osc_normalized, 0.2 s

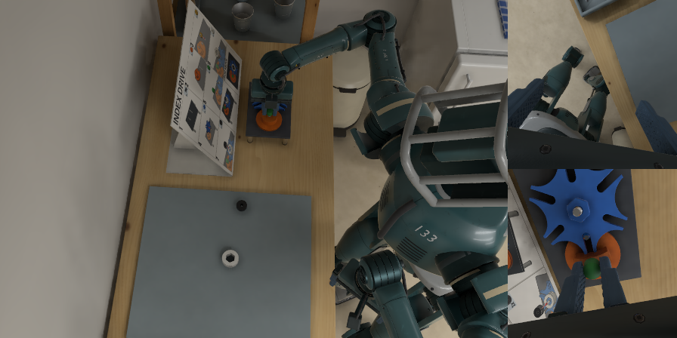R 230 -492 104, 1 -1 -100, -92 39 -1, 19. L 272 118 289, 0 -1 -100, 50 -87 0, 110. Base. Camera 606 316 1460, -18 -42 -89, -94 34 3

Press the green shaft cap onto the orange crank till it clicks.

[0.000, 0.000, 0.000, 0.000, 0.000, 0.000, 0.99, 0.000, 0.000, 0.000, 0.000, 0.000, 0.000, -1.00, 0.000, 0.000, 0.000]
